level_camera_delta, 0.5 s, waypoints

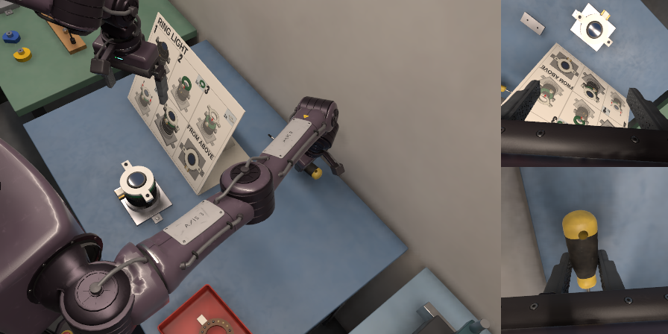R 188 1016 655, -5 98 21, -73 11 -68, 32. L -208 674 606, 0 100 0, -94 0 35, 110. Base. Camera 1937, 3 85 53, 100 -4 0

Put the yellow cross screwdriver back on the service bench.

R502514504500500500469 L500500499500501500500 B500500500
